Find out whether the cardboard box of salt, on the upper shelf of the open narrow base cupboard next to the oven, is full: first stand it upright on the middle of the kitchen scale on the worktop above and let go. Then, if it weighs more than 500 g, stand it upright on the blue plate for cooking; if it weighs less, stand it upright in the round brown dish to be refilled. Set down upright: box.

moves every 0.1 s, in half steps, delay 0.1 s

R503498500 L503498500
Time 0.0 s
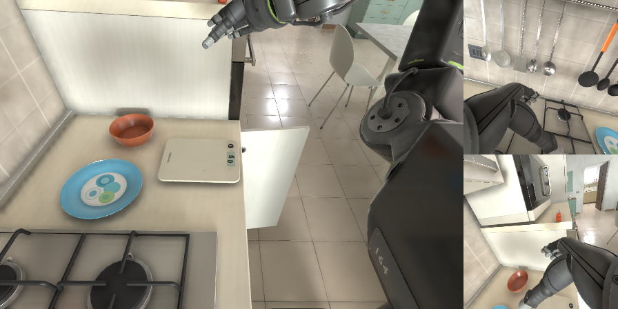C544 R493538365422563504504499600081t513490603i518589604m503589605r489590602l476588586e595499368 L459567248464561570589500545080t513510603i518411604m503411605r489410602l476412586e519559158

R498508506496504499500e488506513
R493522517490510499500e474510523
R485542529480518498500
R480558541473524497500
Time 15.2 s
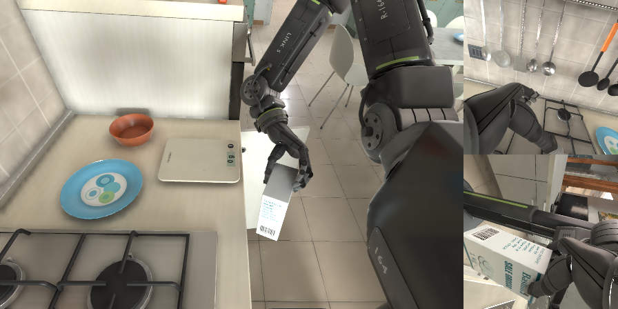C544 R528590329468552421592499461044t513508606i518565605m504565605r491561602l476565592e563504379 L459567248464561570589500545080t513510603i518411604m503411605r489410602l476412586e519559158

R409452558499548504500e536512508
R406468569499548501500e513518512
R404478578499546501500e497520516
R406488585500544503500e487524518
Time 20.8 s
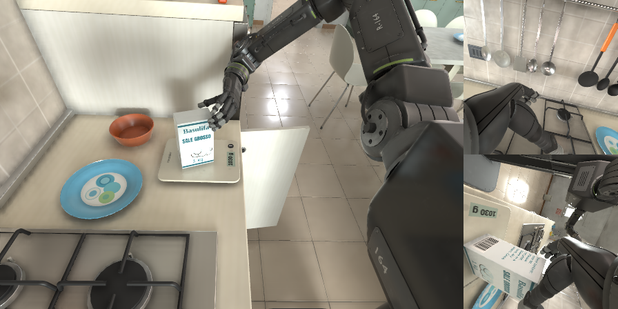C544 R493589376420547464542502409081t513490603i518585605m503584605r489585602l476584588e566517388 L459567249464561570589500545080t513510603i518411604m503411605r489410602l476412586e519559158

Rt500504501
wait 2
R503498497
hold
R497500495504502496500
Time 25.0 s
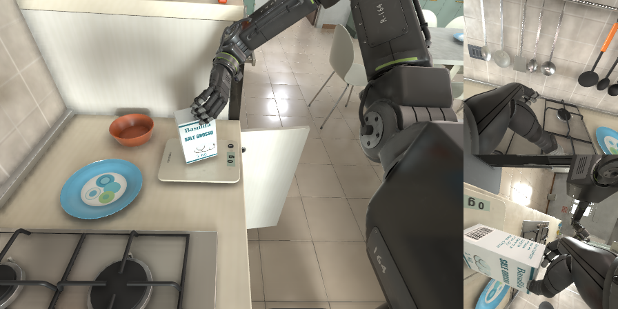C544 R485585372423557471539506408035t513517604i520573605m504556603r490558601l477564592e563511384 L459567249464561570589500545080t513510603i518411604m503411605r489410602l476412586e519559158

R505494497t500523493i497474496m499500501r500498500
R505498494t500521495i496476497m500501501e493500499
R504502490t500518496i496478497m500502501r500499500e492502501
R502504489t499517496i496479497e490504502
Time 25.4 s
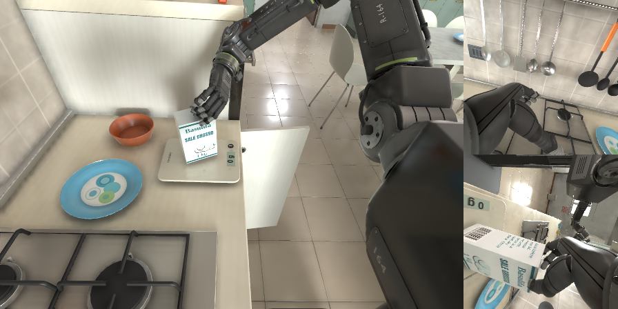C544 R485585372423557471539506408035t513517604i520573606m504556604r490556601l477560592e562511384 L459567249464561570589500545080t513510603i518411604m503411605r489410602l476412586e519559158

R502504489t498516496i497480497m500502500e493506505
R505504497496500502500t497515496i498481498r500501500e496512507
R509504505493500502500t497517496i499480498e498518511
R509504511489502504500t497520495i499475496m500499500e501524514
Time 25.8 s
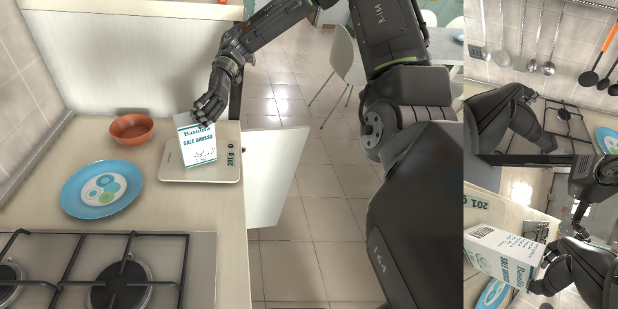C544 R485587371423557470539505408037t514515604i519572605m504557603r490556601l477560592e562513385 L459567249464561570589500545080t513510603i518411604m503411605r489410602l476412586e519559158

R508504512489502504500t499525493i498473495m500498500r500499500e502526515
R506504511490500505500t499527492i498472495r500498500e499524513
R505508510492500503500t499521495i498479497r500499500
Rt500507499i500493500m501500500
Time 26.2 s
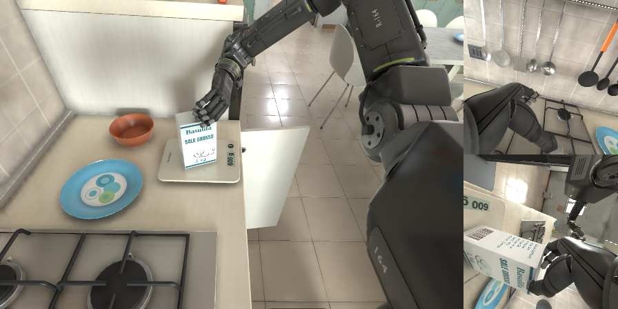C544 R486588374422553466539499408037t513515605i519571606m503557603r490555601l477560592e562517387 L459567249464561570589500545080t513510603i518411604m503411605r489410602l476412586e519559158

Rt500499500i500501500m500501500r500502500l500501500
Rt500499500i501502500m500502500r500503500l500502500
Rt500499500i500502500m500503500r500504500l500503500
Rt500498500i500502500m500505501r500504500l500503500
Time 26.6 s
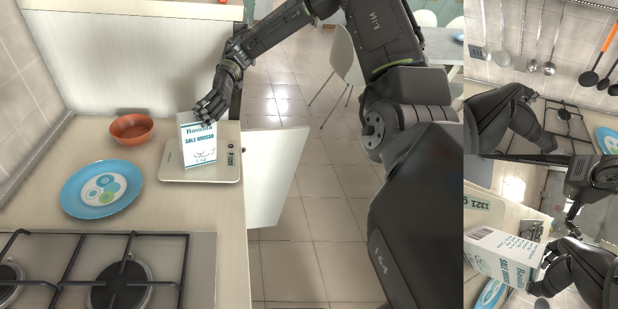C544 R486588374422552466539498408040t513512605i519573606m503556603r490557601l477561592e562518388 L459567248464561570589500545080t513510603i518411604m503411605r489410602l476412586e519559158

Rt500493500i500506500m501511502r500508500l500507500
Rt500488500i499511500m501522502r500517501l500513499
Rt499485500i499511500m501526503r500519501l500516498
Rt499487500i499509499m501532499r500519500l500514497
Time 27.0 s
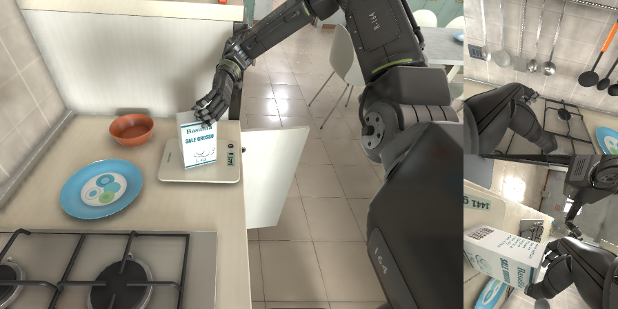C544 R486588374421552466539498408059t513504605i519583606m503568604r490570602l477572592e562518388 L459567248464561570589500545080t513510603i518411604m503411605r489410602l476412586e519559158

Rm501518499
Ri499502499m500503499l500505498
Ri499500500m499494501
Ri499498501
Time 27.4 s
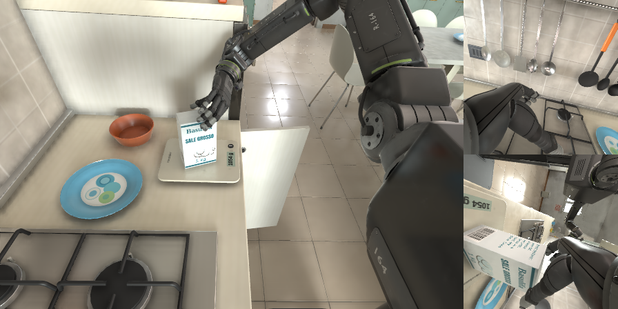C544 R486588374422552466539498408081t512494605i518588604m504590604r490585602l477583589e562518388 L459567249464561570589500545080t513510603i518411604m503411605r489410602l476412586e519559158

Ri500496501
Rm500498500
hold
hold
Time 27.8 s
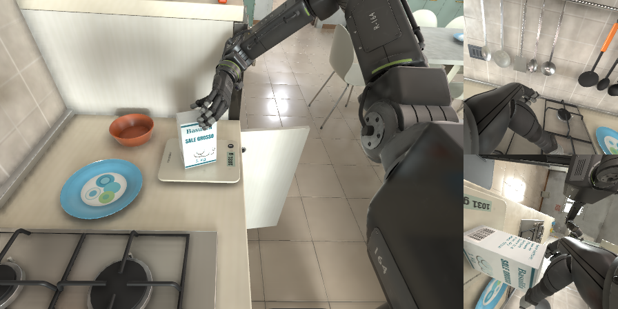C544 R486588374422552466539498408078t512494605i518584606m503585605r490585602l477584588e562517388 L459567248464561570589500545080t513510603i518411604m503411605r489410602l476412586e519559158

R503502497504500496500
R502506494509498492500
R502510491513498488500
R501512490515498484500
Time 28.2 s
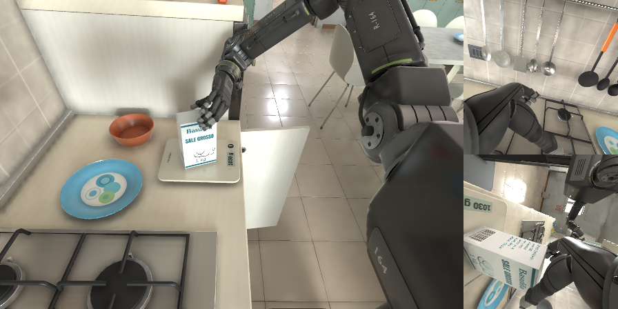C544 R486589374423555467539500408078t512494605i518584605m503584605r490585602l477584588e561516387 L459567249464561570589500545080t513510603i518411604m503411605r489410602l476412586e519559158

R501512490515498484500
R502512491513498485500
R502510494511498488500
R504508496509498490500
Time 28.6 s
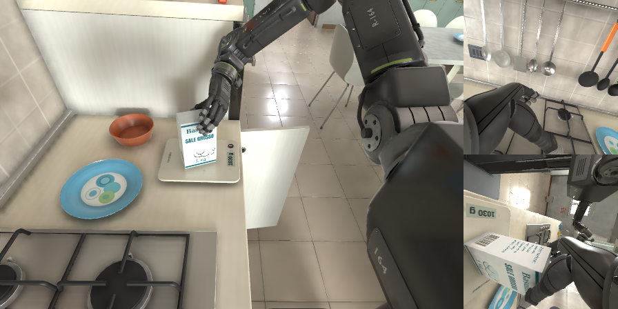C544 R486592373429565471540504409078t512494605i518584605m503584605r490585602l477584588e557513385 L459567248464561570589500545080t513510603i518411604m503411605r489410602l476412586e519559159

R503504497505500494500
hold
hold
Ri500497500m500496500r500496500l500499501
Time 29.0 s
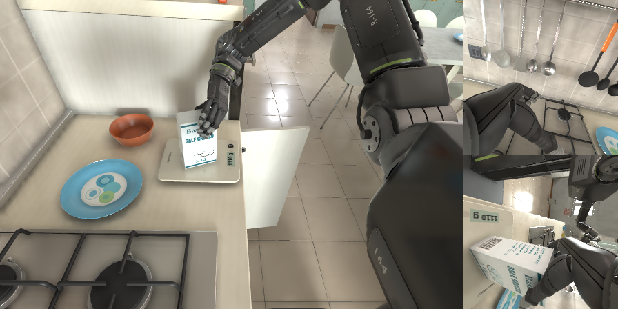C544 R486593372432568473541505409078t512493604i518584605m503584605r490585602l477584588e556512384 L459567248464561570589500545080t513510603i518411604m503411605r489410602l476412586e519559158

Ri500492500m500491500r500491500l500494503
Ri500489500m500487500r500487500l500490504
Ri500489500m500487500r500487500l500489503
Ri500489500m500488500r500487500l500489501
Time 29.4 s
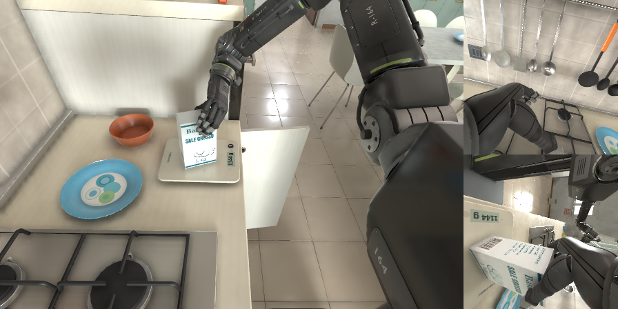C544 R486593372432568473541505409068t512493604i518575606m503574605r490575602l477577591e556512384 L459567248464561570589500545080t513510603i518411604m503411605r489410602l476412586e519559158

Ri500489500m500490500r500490500l500489500
Ri500496500m500495500r500495500l500495500
Rt500502500i500500499m500501500r500499500l500496500
R501498499t501520503i500493499m500497499r500499500
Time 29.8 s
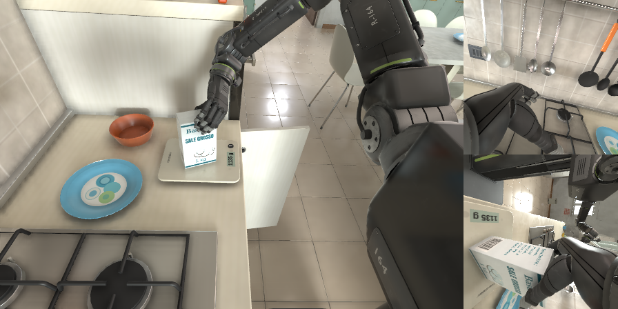C544 R486593372432568473541505409060t512493604i518566606m503565605r490565602l477566592e556512384 L459567248464561570589500545080t513510603i518411604m503411605r489410602l476412586e519559158

Rt502538501i499483497m500492498r500497500l500498500
Rt503547495i499477494m500487497r500494499
Rt502537494i499475493m501487496r500492498
Rt501535493i500474493m501485496l500499500
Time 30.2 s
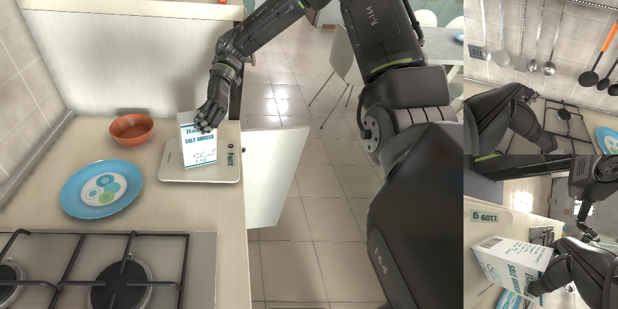C544 R486593372432568473541505409044t513509607i517566605m503566605r489565602l477564592e556512384 L459567249464561570589500545080t513510603i518411604m503411605r489410602l476412586e519559158

hold
Rr501492499
hold
hold
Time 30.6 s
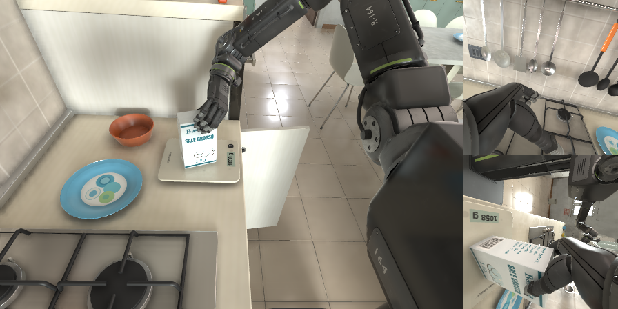C544 R486593372432568473541505409044t513508607i517566605m503565605r489564602l477563592e556512384 L459567248464561570589500545080t513510603i518411604m503411605r489410602l476412586e519559158

hold
Rt500535493r500492498
R501494499
R501488499
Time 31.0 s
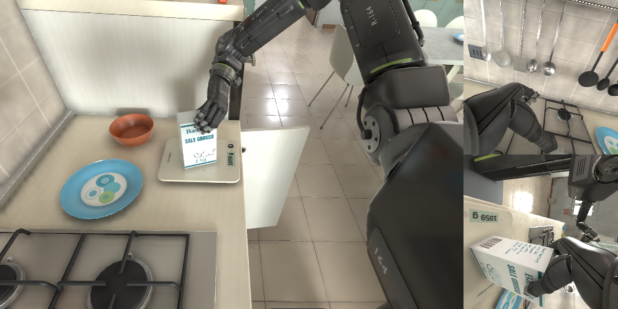C544 R486593372432568473541504409044t513508607i517565605m503565605r489564602l477563592e556512384 L459567248464561570589500545080t513510603i518411604m503411605r489410602l476412586e519559158

R501480499
R501470499t498535493m500487496
R504462498
R505458497
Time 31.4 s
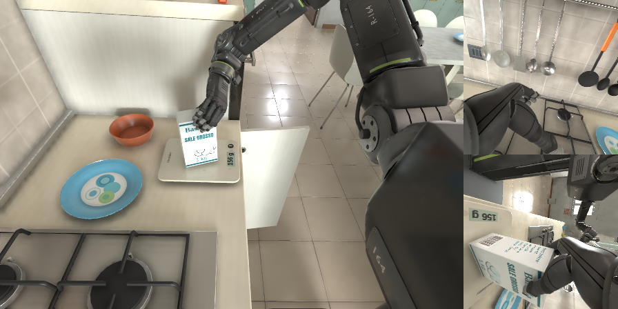C544 R485591373432568473541505409044t516508607i518565605m503564605r489563602l477563592e557510383 L459567249464561570589500545080t513510603i518411604m503411605r489410602l476412586e519559158

R507462495t495535493
hold
hold
Rt494535492
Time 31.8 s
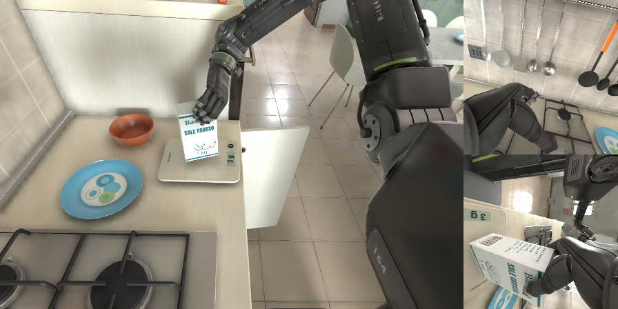C544 R486586372432568473541505409044t515508607i518565605m503564605r489563602l477563592e558508381 L459567249464561570589500545080t513510603i518411604m503411605r489410602l476412586e519559158

hold
R503494497
R485498492500502503500
R462502485499506507500e476516509
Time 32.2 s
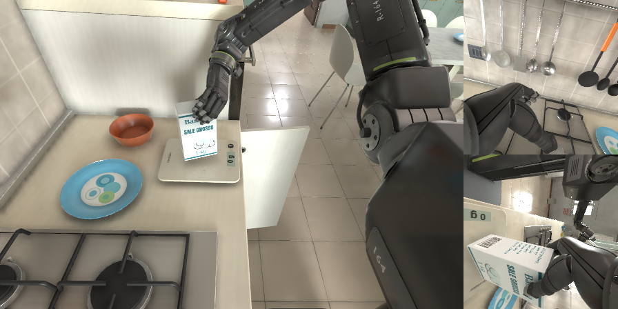C544 R485586372432568473541505409044t513507606i518564605m503564605r489563602l477563592e558509382 L459567249464561570589500545080t513510603i518411604m503411605r489410602l476412586e519559158

R435504474498512509500e465522509
R411500464496518510500e456524507
R394496454499524507500t494536493r501492499e448522499
R385492443500530506500e439516491
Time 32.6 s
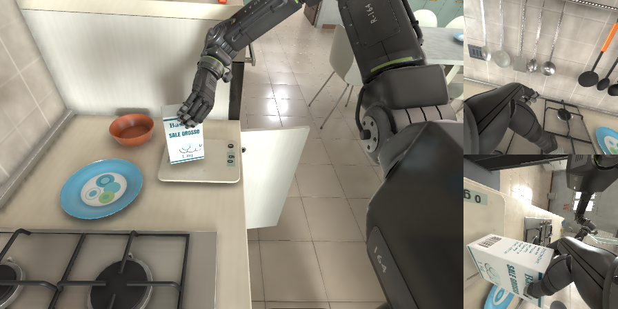C544 R473588368428565477534505406044t513507606i518564605m503564605r489563602l477563592e551513383 L459567249464561570589500545080t513510603i518411604m503411605r489410602l476412586e519559158

R381488435500534503500e429510480
R382488431500538503500e425504471
R384488429501540501500
R389488429500538503500
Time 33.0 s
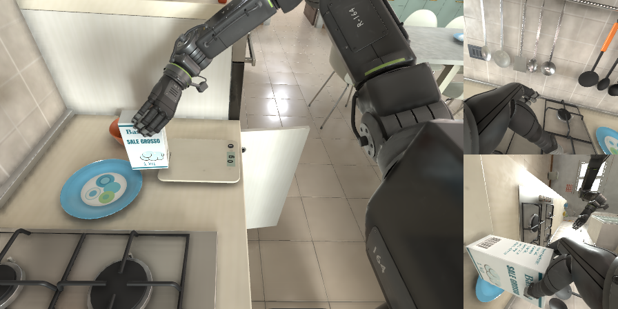C544 R451588359424565492514505401044t513507606i518564605m503564605r490563602l477563592e538513378 L459567249464561570589500545080t513510603i518411604m503411605r489410602l476412586e519559158

R402490432500534503500
R420492437499528504500
R436492449500522503500
R452492458500516503500
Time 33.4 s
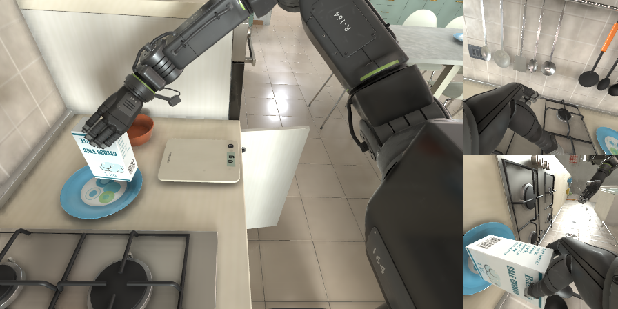C544 R433588348424565507495505400044t513507606i518564605m503564605r490563602l477563592e527515372 L459567249464561570589500545080t513510603i518411604m503411605r489410602l476412586e519559158

R471492472500510503500
hold
R500490494
hold
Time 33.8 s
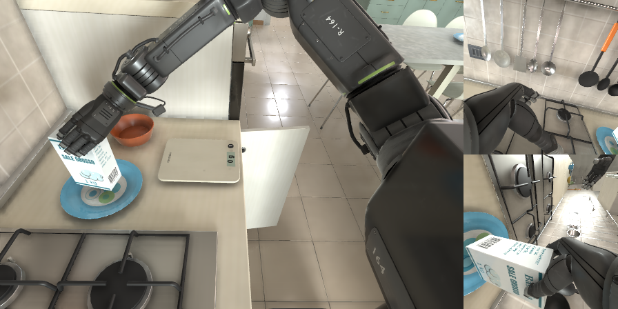C544 R428588344425565511489505401044t512507606i518564605m503564605r490563602l477563592e524516370 L459567248464561570589500545080t513510603i518411604m503411605r489410602l476412586e519559158

hold
Rt494535493
hold
R508500499499500501500
R514512502
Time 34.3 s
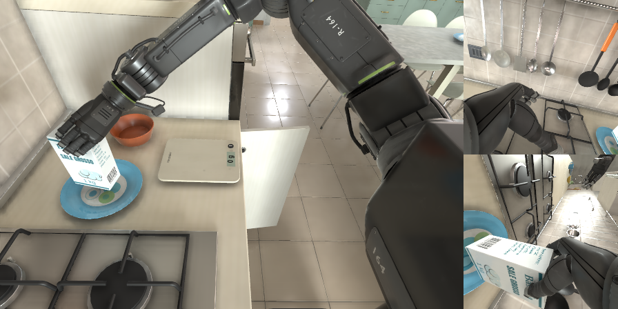C544 R428588344424564511489505401044t512507606i518564605m503564605r490563602l477563592e524516370 L459567248464561570589500545080t513510603i518411604m503411605r489410602l476412586e519559158

R517522502497500500500
R514528502497500500500
R511524499497500500500
R507520498
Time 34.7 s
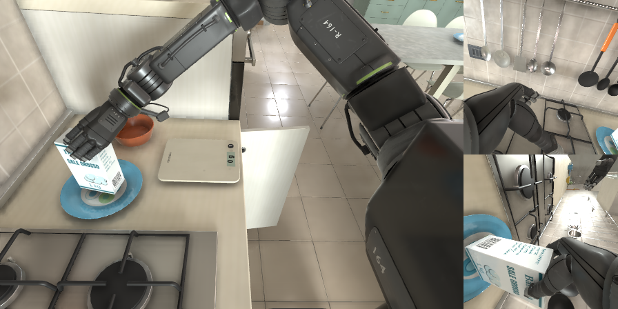C544 R429594345424565510489503401044t512507606i518564605m503564605r490563602l477563592e524521374 L459567249464561570589500545080t513510603i518411604m503411605r489410602l476412586e519559158

R505516497499500501500
R505512497
R507508498499500501500
hold
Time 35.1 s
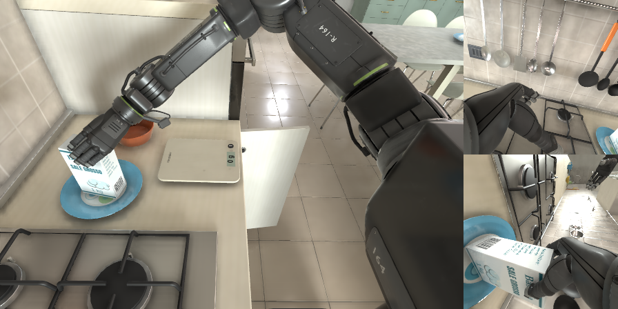C544 R429597345424564509489501401044t511507606i518564605m503563605r490563602l477563592e524524375 L459567249464561570589500545080t513510603i518411604m503411605r489410602l476412586e519559158

hold
hold
hold
hold
Rt498535493i499478494m501489497r501491498
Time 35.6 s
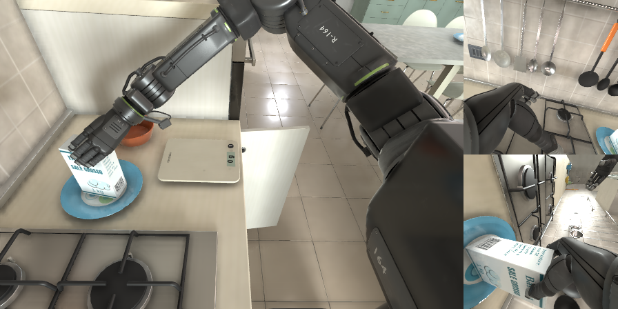C544 R430597345424565509489501401044t510507606i518563605m503563605r490563602l477563592e524524375 L459567248464561570589500545080t513510603i518411604m503411605r489410602l476412586e519559158

R501502499500500500500t498518499i500489498m501494499r501496499
Rt500501500i501500500m500499500r500500501
Rt500499500i501501500m500501500r500501500l500501500
Rt500499501i500502500m500502500r500502500l500502500
Rt500499501i500502500m500502500r500502499l500503500
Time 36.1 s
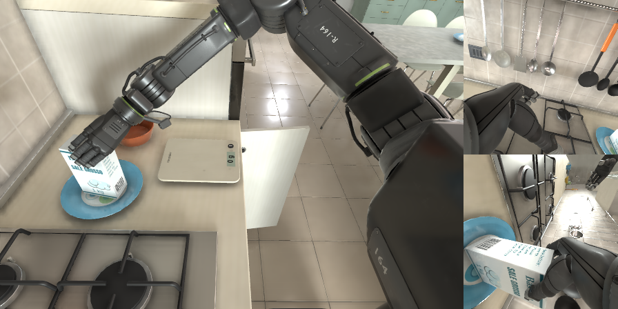C544 R430597345425565509489501401049t510504606i518565605m503565605r490564603l477563592e523524375 L459567248464561570589500545080t513510603i518411604m503411605r489410602l476412586e519559158

Rt501499501i500502500m500503500r500503500l500504500
R501502499t503494499i500512500m500513500r500513499l500512499
Rt505491498i500518499m500521499r500518499l500516497
Rt506489497i499519498m500517499r500517499l500515496
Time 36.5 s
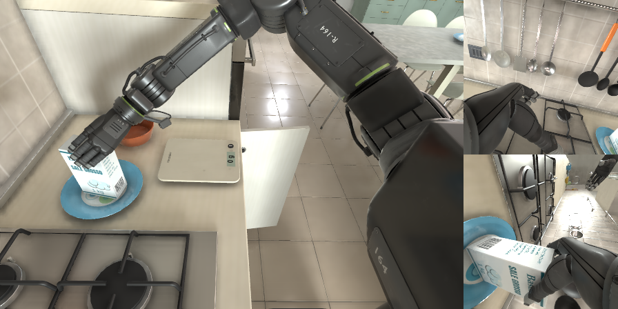C544 R430597345425565509489501401064t509497605i518573606m503573606r489573602l477572592e523524375 L459567249464561570589500545080t513510603i518411604m503411605r489410602l476412586e519559158

Rt505491497i500510499m500508499r500509500
Rt503493498i500501500m501500500
Ri500497501m500499500l500502499
R513494498
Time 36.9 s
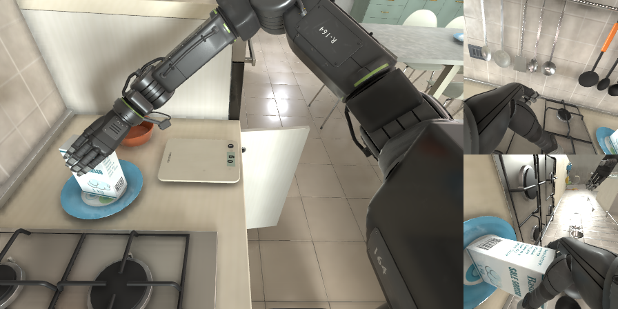C544 R430598345425565509489501401081t515486602i518586605m503585605r489586602l477584588e523524375 L459567248464561570589500545080t513510603i518411604m503411605r489410602l476412586e519559158

R528486495
R548472494t499502500
R565456493t498504501
R572440491
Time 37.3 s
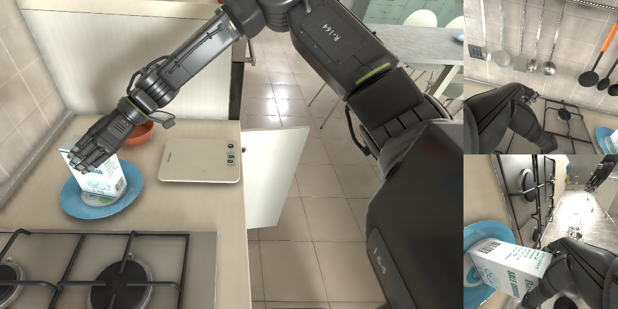C544 R434595344424565509489501401081t514485602i517585605m503585605r489585602l477585587e530521378 L459567248464561570589500545080t513510603i518411604m503411605r489410602l476412586e519559158

R570428490t499504501
R560426492t499502501
R546430493t500503501
R531448495t500503501
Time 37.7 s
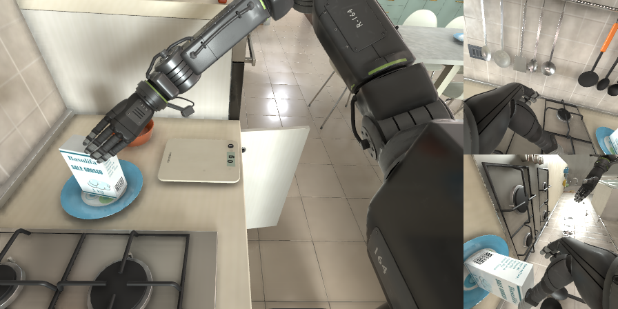C544 R446583343424564509489501401081t513490603i517585605m503585605r489585602l477585587e541511378 L459567248464561570589500545080t513510603i518411604m503411605r489410602l476412586e519559158

R517470499t500504501
hold
hold
R503498500
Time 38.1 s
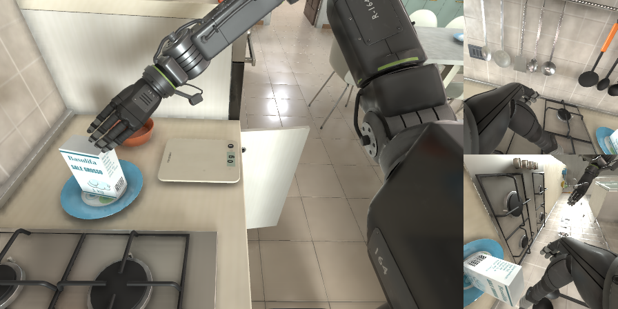C544 R449578342424565509489501401079t513493604i517585605m503585605r489585602l477585587e543508377 L459567248464561570589500545080t513510603i518411604m503411605r489410602l476412586e519559158

hold
hold
hold
hold
